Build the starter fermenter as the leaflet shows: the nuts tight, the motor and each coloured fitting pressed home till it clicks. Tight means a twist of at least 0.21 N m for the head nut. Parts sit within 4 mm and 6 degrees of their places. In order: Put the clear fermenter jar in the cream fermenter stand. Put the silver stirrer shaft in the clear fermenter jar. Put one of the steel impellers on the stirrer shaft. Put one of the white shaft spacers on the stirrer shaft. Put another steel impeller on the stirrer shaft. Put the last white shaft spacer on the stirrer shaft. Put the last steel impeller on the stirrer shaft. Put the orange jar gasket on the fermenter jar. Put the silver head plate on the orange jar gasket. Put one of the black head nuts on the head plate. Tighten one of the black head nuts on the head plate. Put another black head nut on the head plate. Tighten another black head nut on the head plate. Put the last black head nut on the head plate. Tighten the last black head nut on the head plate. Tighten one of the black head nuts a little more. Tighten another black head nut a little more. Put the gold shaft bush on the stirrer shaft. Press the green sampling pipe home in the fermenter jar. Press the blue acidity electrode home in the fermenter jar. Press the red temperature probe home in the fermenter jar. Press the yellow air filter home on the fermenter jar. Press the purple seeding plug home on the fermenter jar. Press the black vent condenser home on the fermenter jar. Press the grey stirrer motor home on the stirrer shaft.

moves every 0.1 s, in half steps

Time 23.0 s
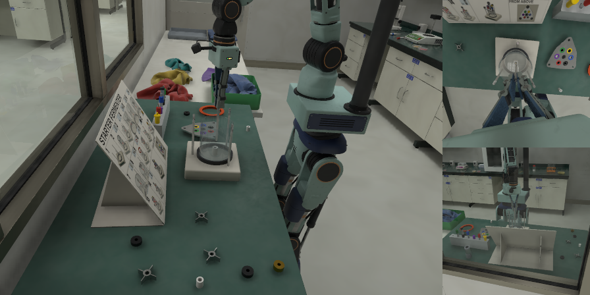C530 R506599497500600500463500593007e570476527

R498524499
hold
hold
hold
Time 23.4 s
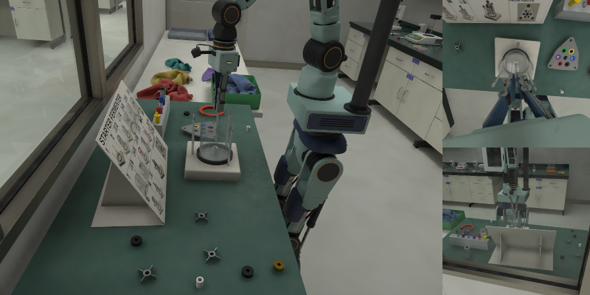C530 R506601497500600500463500593007e568477526

R500508500
R500514497
R500516497
R498516499
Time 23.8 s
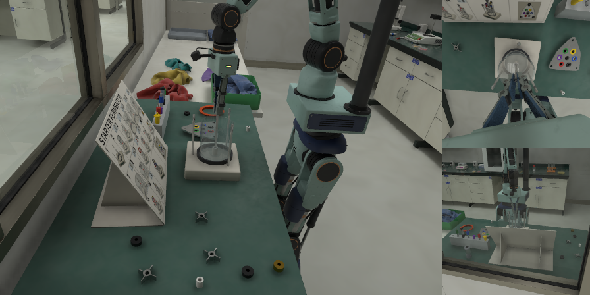C530 R505604496500600500463500593007e567478526

R500518500
R501522498
R501524498
R501522498e488506486
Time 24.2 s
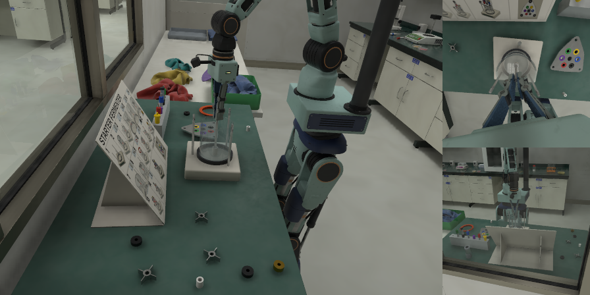C530 R505609496500600500463500593007e564479524

R500518500
R500516500
hold
hold
hold
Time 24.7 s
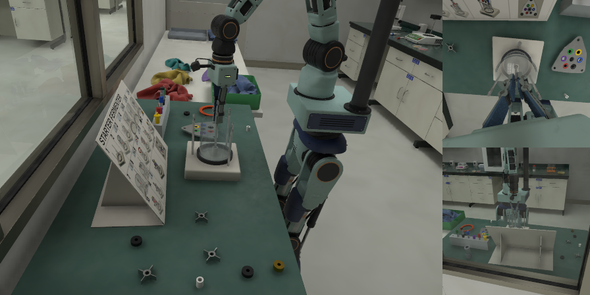C530 R505611496500600500463500593007e562479523

R502502501500500500517
hold
R500502500
hold
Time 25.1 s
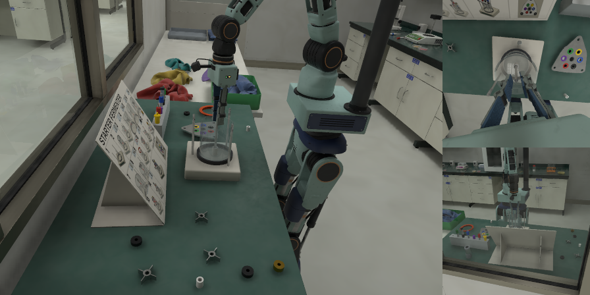C530 R506611497500600500463500593024e562480523

hold
hold
hold
hold
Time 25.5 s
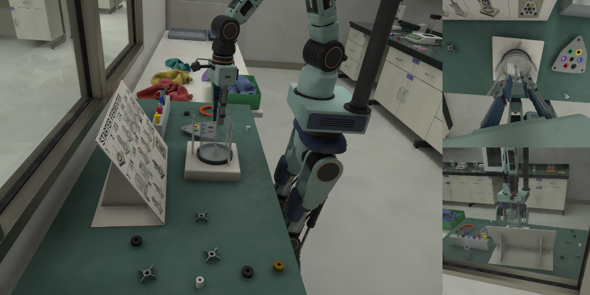C530 R506611496500600500463500593024e562480523

R498476499
R497450498
R499432492500502500500
R499432477500504500522
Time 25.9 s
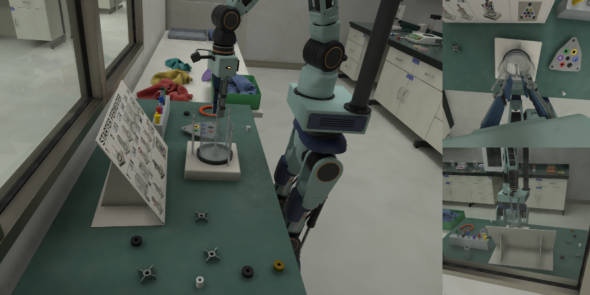C530 R505602496499600500463500593024e567477525

R496460443500506500500
R492498411501510498500
R489532399501510498500
R488550403500510500500
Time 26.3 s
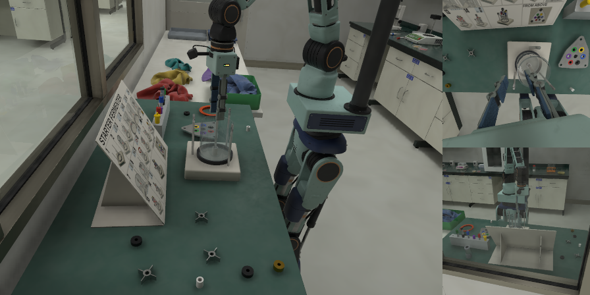C530 R504600479500600500469500595046e564480519

R487554405499510502500
R485552404499510502500
R487552405497510500500
R490550404497512500500
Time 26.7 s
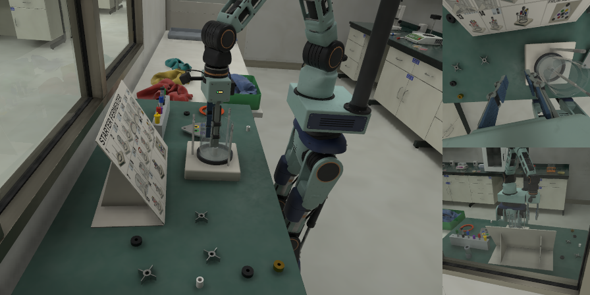C530 R501611458500600501477500597046e553489505

R490552404499512502500
R488552406499510502500
R489558409497510500500
R492564415497510500500
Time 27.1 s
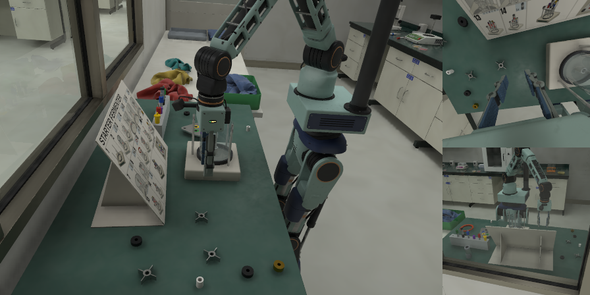C530 R498623438500600501485499599046e547502490

R491576427499510502500
R491580444499510502500
R494568467
R498548486496504502500
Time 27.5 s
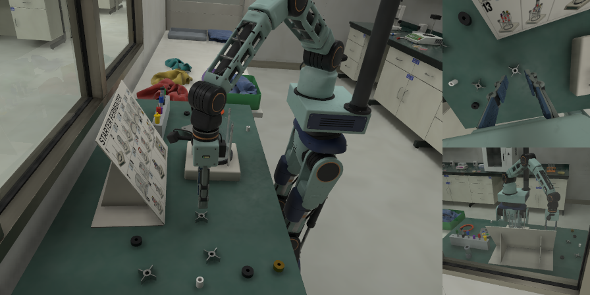C530 R497639425501600501491499600046e542517479

R500526497
hold
hold
R500500500
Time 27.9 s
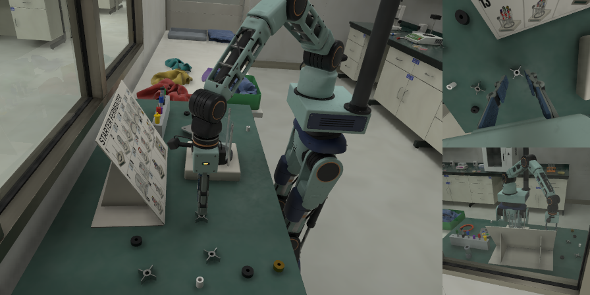C530 R497642425500600500492500600046e542518478

R500504500
R500520503
R500536503
R500540503
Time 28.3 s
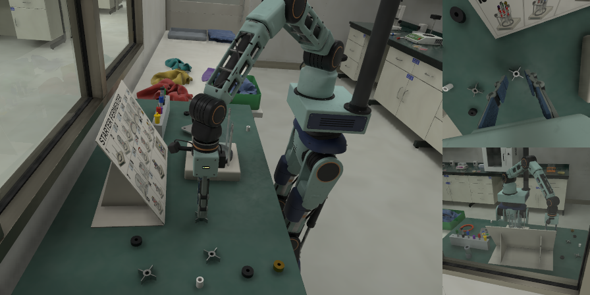C530 R497646425500600500492500600046e541521477

R500534500
R502526501
R502516501
R502508501
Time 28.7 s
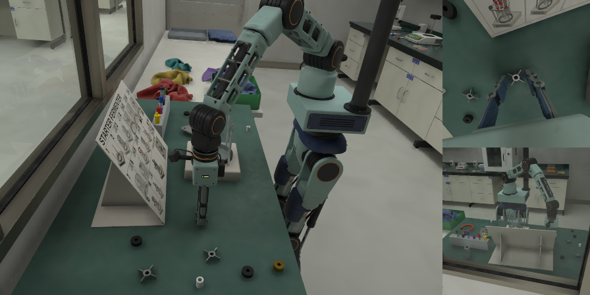C530 R497652425500600500492500600046e540524476

hold
hold
R500500500500500500460
R500500500500500500460
R500500500500500500460
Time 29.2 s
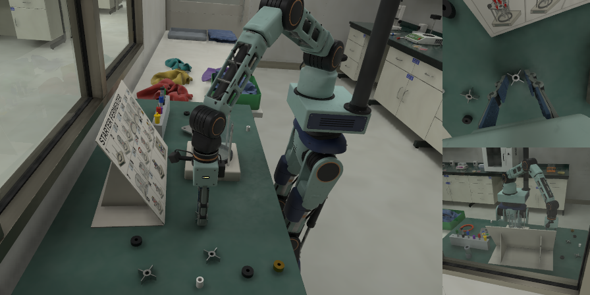C530 R497652425500600500492500600039e540524476

R500500500500500500461
hold
hold
hold
hold
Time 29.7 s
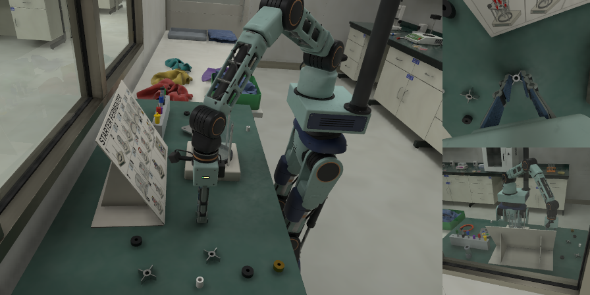C530 R497652425500600500492500600025e540524476

R498478499
R499454502500496500500
R501430513500488500500
R503416524500482500500
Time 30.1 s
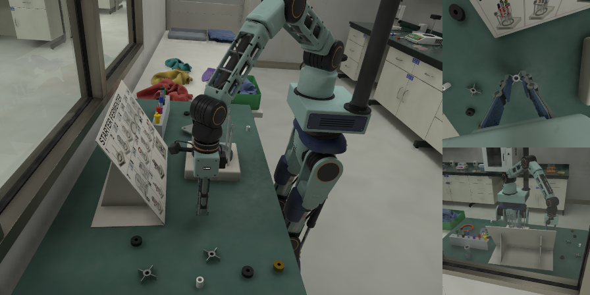C530 R497644426499600499488501599025e542518479

R504412542501478498500
R505418558501476498500
R506426571501476498500
R508434579503476500500
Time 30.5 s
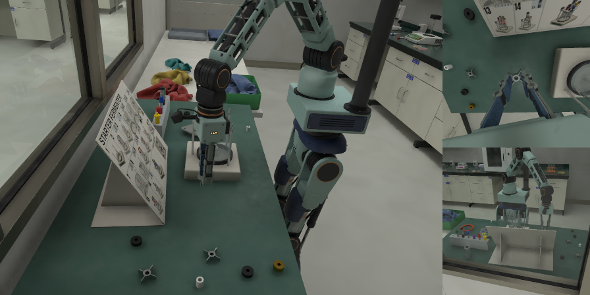C530 R498625438499600499471501596025e545502491

R509442580503476500500
R510444583501476498500
R509446587501476498500
R509446590501476498500
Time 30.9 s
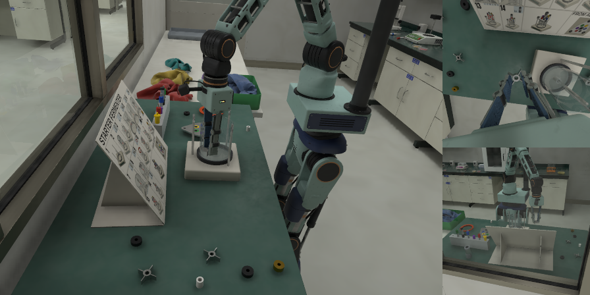C530 R500613456499600499454501589025e551490506

R511448591503476500500
R512448590503476500500
R512452590501476498500
R511454589502476497500
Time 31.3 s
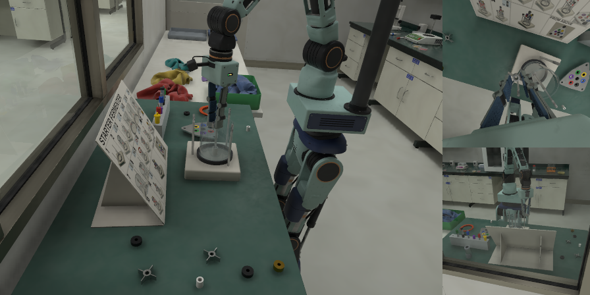C530 R503602476499600499439500579025e561481520

R510456586502478497500
R509462580501480498500
R506480563503486500500
R503496541503492500500
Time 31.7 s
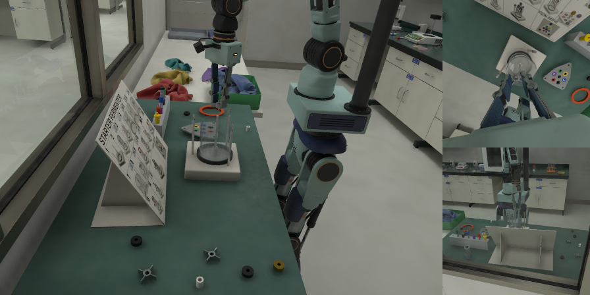C530 R505594493500600499428500569025e570476528

R500504520
R498502506500500500500
hold
R500500500
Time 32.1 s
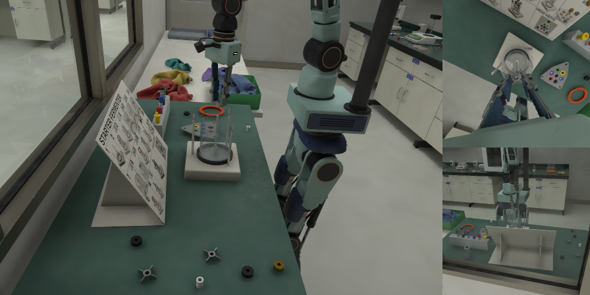C530 R505594496500600500427500568025e571476529

R500502500
R502518501
R503536502
R500542503
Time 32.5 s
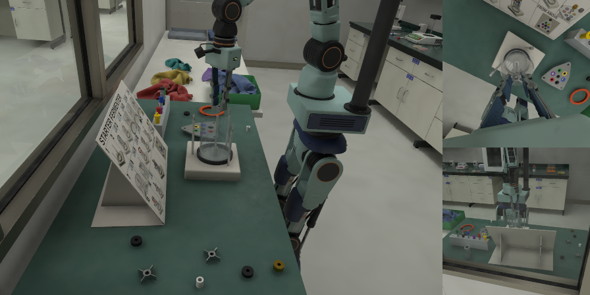C530 R506600496500600500427500568025e569477528

R499538502
R499538502
R499542502
R497548500
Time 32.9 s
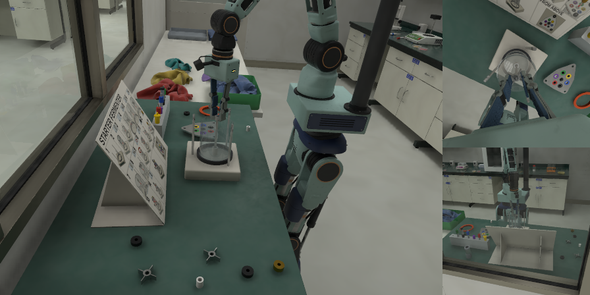C530 R505609496500600500427500568025e563479526

R500556500
R502560501
R502560501
R498562499
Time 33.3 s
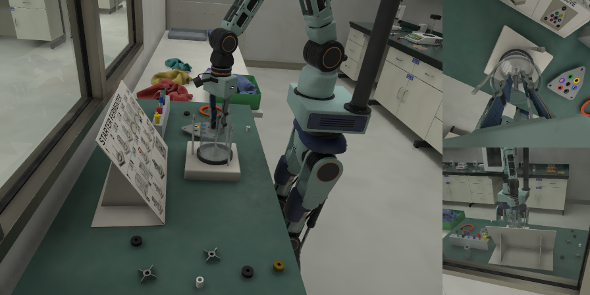C530 R505622496500600500427500568025e554483523

R497562498
R498552499
R500536500
R499524502
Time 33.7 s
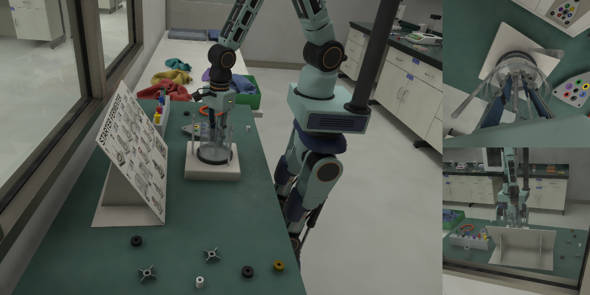C530 R505632496500600500427500568025e546488520

R499516502
R500510500
hold
hold
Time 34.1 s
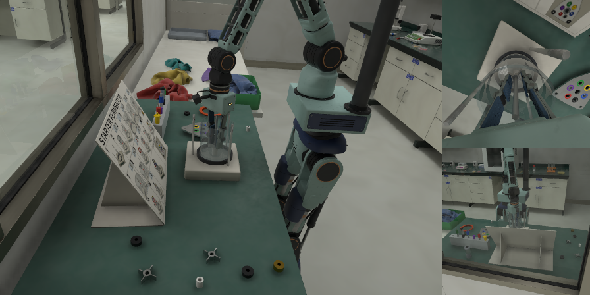C530 R505634496500600500427500568025e545489519

R500502500500500500514
R500502500500500500511
hold
R500500500
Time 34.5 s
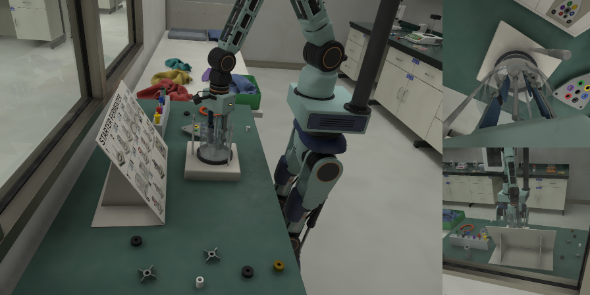C530 R505634496500600500427500568036e545489519

hold
hold
R500476500
R500452500
R502436501
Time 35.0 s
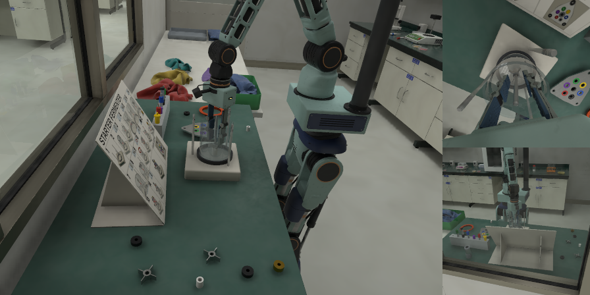C530 R505627496500600500427500568036e548487521

R499430502
R500426500
R503424500
R502426501
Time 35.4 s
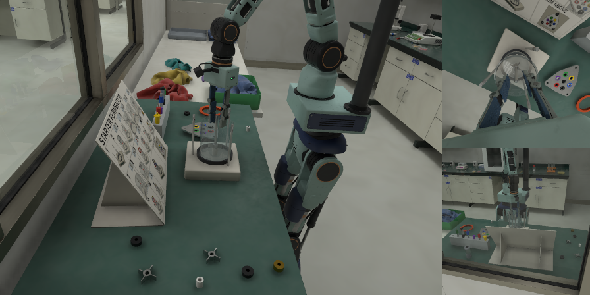C530 R505611496499600500427500568036e560480525

R503428507
R507426525501508498500
R512430545500516500503
R518458574500520500503
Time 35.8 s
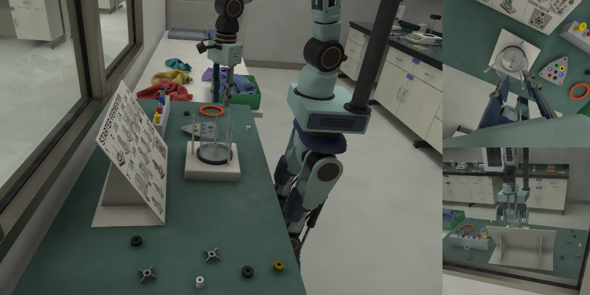C530 R507596504499600500432499574039e572475530

R526494597500522497503
R529522604500524497494
R528532606501524498500
R527532600503522500500
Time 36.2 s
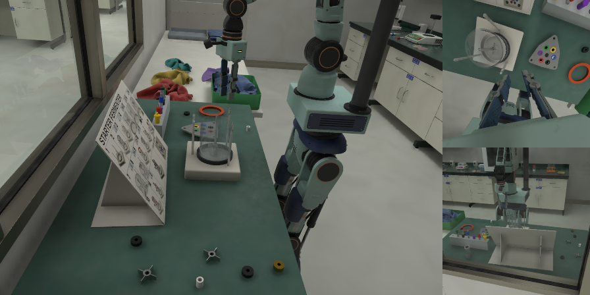C530 R513600526500600499446501584033e580474535

R525530599502522501500
R525528599502524501500
R525528596503524500500
R528530599501522498500
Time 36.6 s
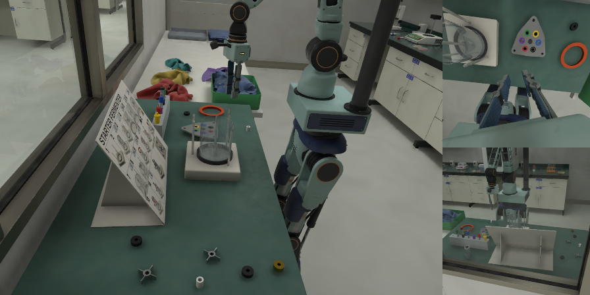C530 R519606547500600499462501592033e581474538

R530530600501522498500
R530530602503524500500
R530534602503524500500
R529538601503522500500
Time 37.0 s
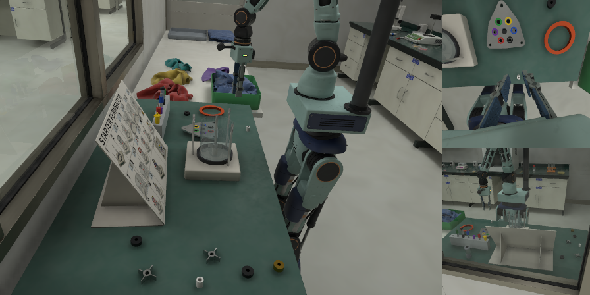C530 R526613569500600499479501598033e575475543

R525544599503522500500
R524552593503522500500
R521560584503522500500
R517572566502522501500
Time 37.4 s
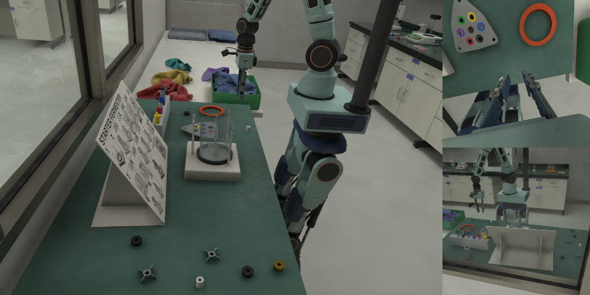C530 R531626589500600499496501600033e563479553

R514580549502522501500
R506568529503514500500
R502550511503508500500
R499524502
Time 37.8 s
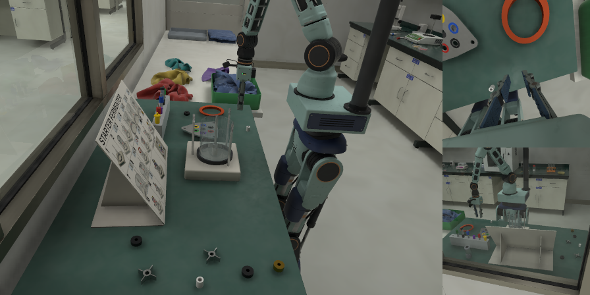C530 R533639594500600500505500600033e553488565

R500508500
hold
hold
hold
B500503500
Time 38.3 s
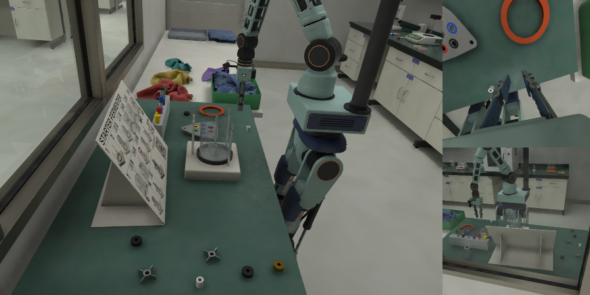C530 R533639594500600500505500600033e552488566

B500508500
R500500497 B500514500
B500519501
B499523501
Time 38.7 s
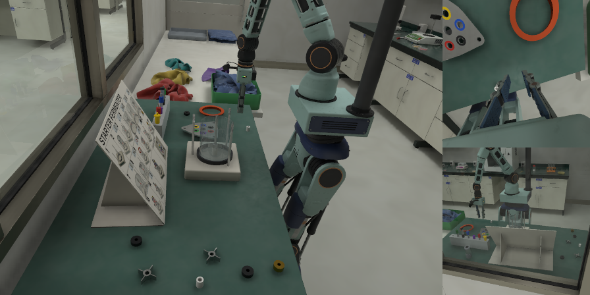C530 R533639587500600500505500600033e552488560

B499527500
B499531500
B500534501
B500535501
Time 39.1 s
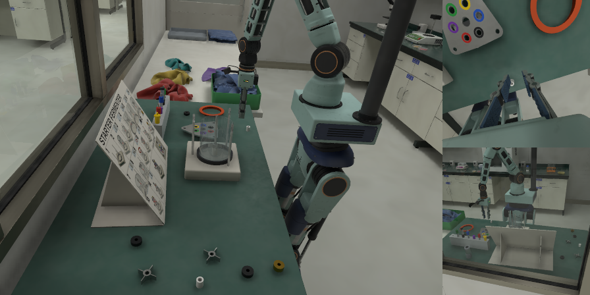C530 R533639573500600500505500600033e553488547

B500536500
B499535500
B499535501
B499533501
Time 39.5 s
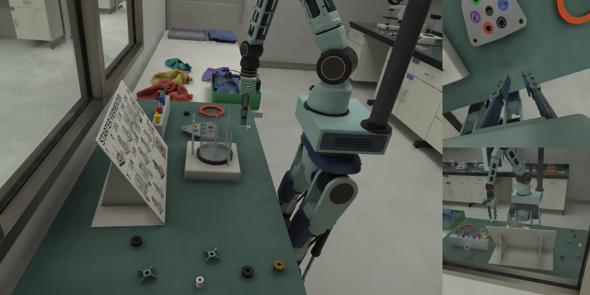C530 R534639558500600500505500600033e553488531

B500530500
B500527500
B500523500
B499519501
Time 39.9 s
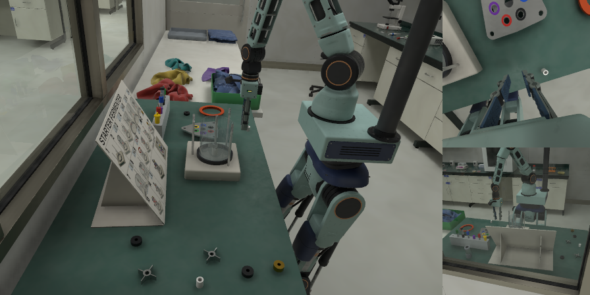C530 R534639546500600500505500600033e554488519

B499513500
B500508500
hold
hold
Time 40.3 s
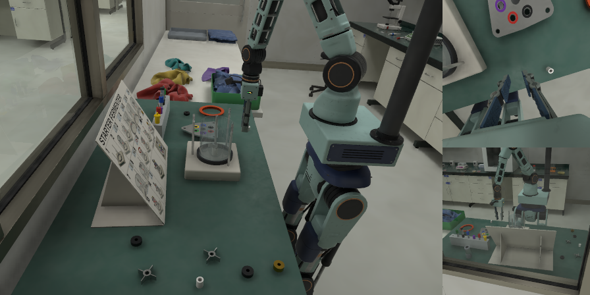C530 R534639543500600500505500600033e554488515

hold
hold
hold
R508498523
R516496550
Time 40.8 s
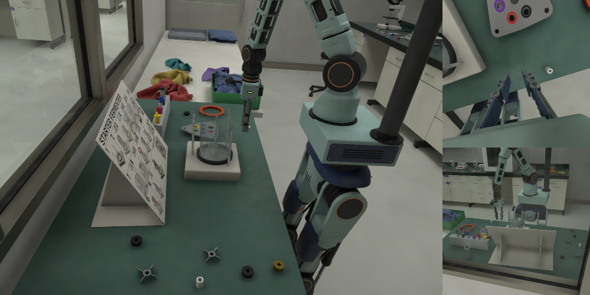C530 R535639545500600500505500600033e554488516

R518496572
R519500580
R522508579
R518516567500502500500
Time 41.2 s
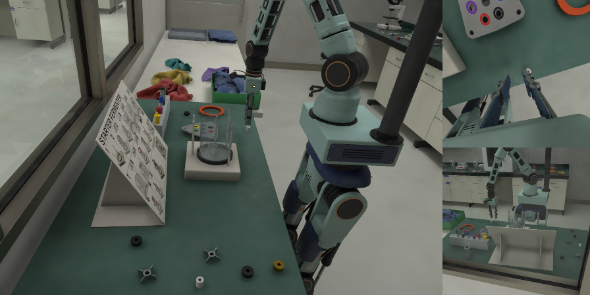C530 R539639562500600500505500600033e557491525

R512522545
R507524525
R503516510
hold
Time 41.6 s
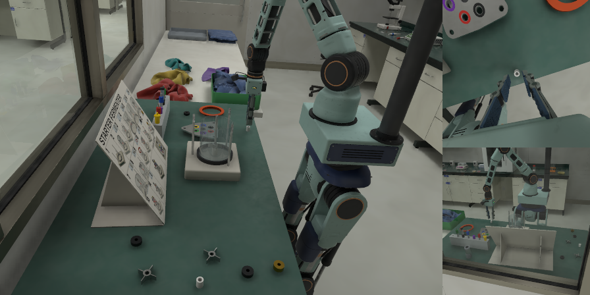C530 R541644568500600499506501600033e557495532

hold
hold
R500518500
R502534501
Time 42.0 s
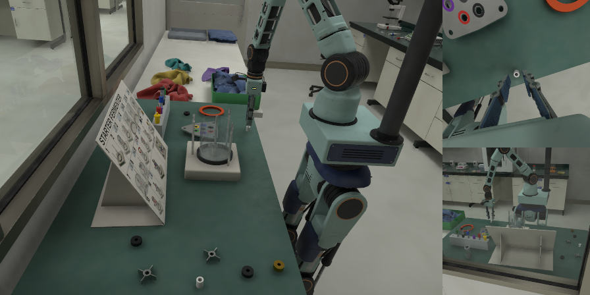C530 R541645568500600500506500600033e556496533

R503538502
R502530504
R500522500
R498514499
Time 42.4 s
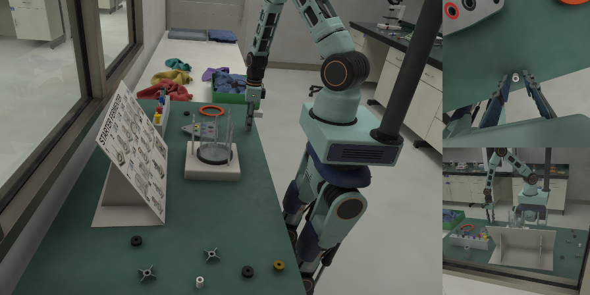C530 R542652569500600500505500600033e554501537

R498506499
R500502500
R500500500500500500466
hold
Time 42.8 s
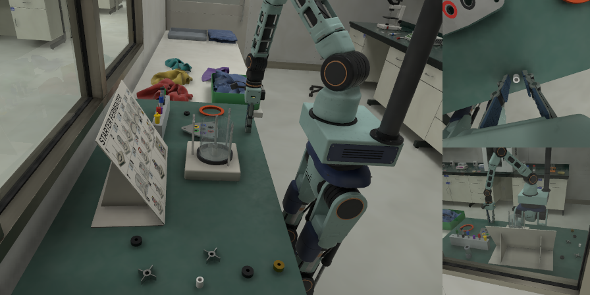C530 R541653569500600500506500600033e554501538

hold
hold
hold
hold
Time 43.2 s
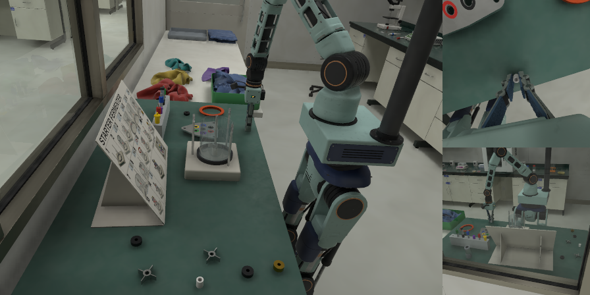C530 R541653569500600500506500600015e554501538

hold
hold
R500476500
R500450497
R495426489
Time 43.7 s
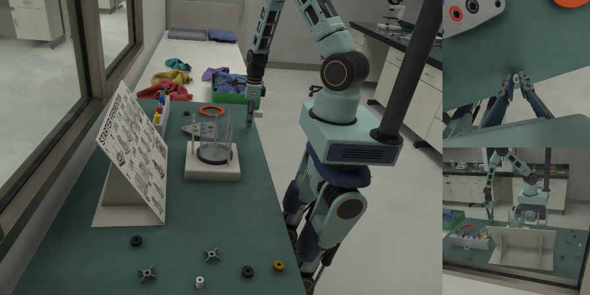C530 R541647569500600500506500600014e556497534

R491412481
R485404470
R480408456
R472416446
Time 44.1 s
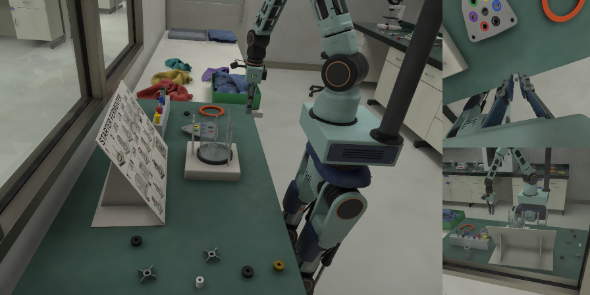C530 R538627562499600500506500600014e562485518

R466424437
R464434430
R463442424
R459444419
